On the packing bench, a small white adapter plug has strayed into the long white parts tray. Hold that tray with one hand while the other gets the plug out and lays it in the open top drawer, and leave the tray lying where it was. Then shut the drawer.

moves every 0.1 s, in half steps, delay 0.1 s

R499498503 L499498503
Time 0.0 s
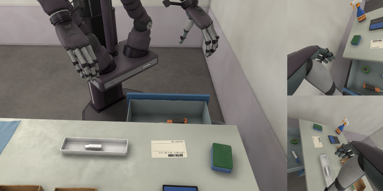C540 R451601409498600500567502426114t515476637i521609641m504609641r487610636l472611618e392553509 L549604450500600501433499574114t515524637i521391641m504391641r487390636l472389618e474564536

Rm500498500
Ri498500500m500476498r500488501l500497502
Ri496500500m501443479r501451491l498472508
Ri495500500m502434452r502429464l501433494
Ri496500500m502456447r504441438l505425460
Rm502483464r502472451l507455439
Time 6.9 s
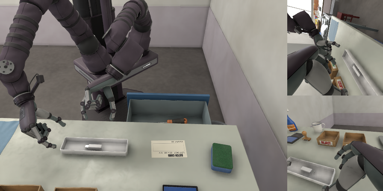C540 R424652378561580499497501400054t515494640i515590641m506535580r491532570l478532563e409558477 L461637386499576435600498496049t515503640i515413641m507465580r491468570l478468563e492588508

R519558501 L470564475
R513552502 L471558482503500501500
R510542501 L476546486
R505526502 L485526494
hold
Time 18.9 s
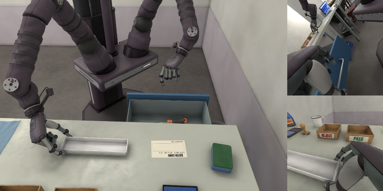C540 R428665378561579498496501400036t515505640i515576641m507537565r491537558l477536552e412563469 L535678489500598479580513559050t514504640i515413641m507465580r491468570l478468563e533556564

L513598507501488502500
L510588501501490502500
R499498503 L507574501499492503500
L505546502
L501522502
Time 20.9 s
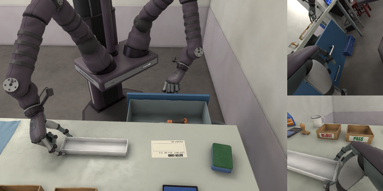C540 R428665377561580498496501400039t515504640i515578641m507537565r491537558l477536552e412562469 L538699486499598480574514566049t515504640i515414641m507465580r491468570l478468563e544568549

R475430533t500488500i500514500m500499507r500496508l501496507 L494494416i499497500e479514450
R461422556t500493500m499500509r500496508l501497507 L492492399i499496500
R448422575i500501500m499500508r500498506l500499506 L490492384i499495500
R443426582t500501500m500499506r500499504l500499504 L489494378i498494499
R447440573m500499504r500500503 L489496373i498493499
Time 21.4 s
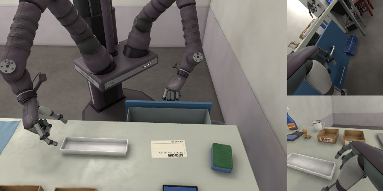C540 R422652385561579498495501400059t515490640i515593641m506536575r491532567l478532560e405556483 L537698469499598480574514565048t515504640i516416641m507465580r491468570l478468563e540572539

R459454557 L491496374
R477472536500498500500 L493494378i498493500
Rm500500501 L495494384i499494500e462542436
L494496396
L492498408
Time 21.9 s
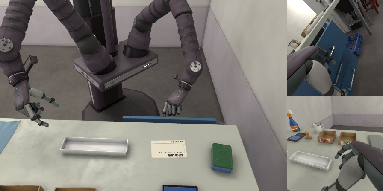C540 R414643396561579498496500400058t515491640i515592641m506535579r491532570l478531562e395554499 L536698443499598480574514565050t515504640i515412641m507465580r491468570l478468563e534580524

L492498429
L496498447499498498500
L497500463
L498500471
L499500478i499498500
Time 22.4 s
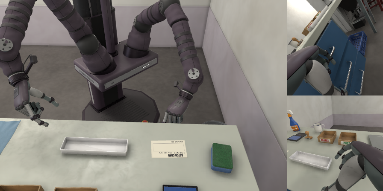C540 R414643396561579498496501400058t515491640i515592641m506535580r491532570l478531562e395554499 L534698428500598480574514566050t514504640i515411641m507465580r491468570l478468563e530588516

L499500482i500498500
R499498503 L500500488
Li500498500
L501502497i499497499
hold
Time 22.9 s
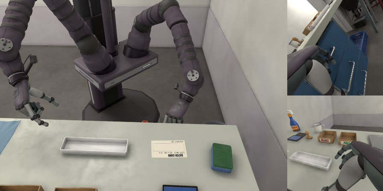C540 R414643396561579498496501400058t515491640i515592641m506535580r491532570l478531562e395554499 L534697424500598479574514565049t514504640i516413641m507465580r491468570l478468563e529590514

hold
L505494534
L507486570i498495500
L507474606i499498501
L503468620i500502501e516424574
L503468608i501503500
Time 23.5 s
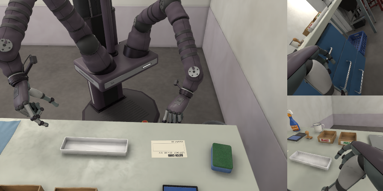C540 R414643396561579498496501400058t515491640i515592641m506535580r491532570l478531562e395554499 L535696433500598479574514566051t515504640i514409640m507465580r491468570l478468563e531584520

L504474585
L503484551
hold
hold
L501498502500500500500
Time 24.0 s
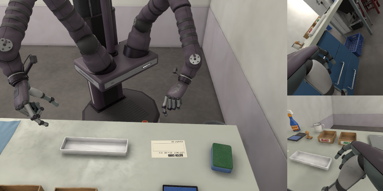C540 R414643396561579498496501400058t515491640i515592641m506535580r491532570l478531562e395554499 L535691448500598479574514566050t515504640i515413640m507465580r491468570l478468563e533574530

L501498502
hold
hold
hold
hold
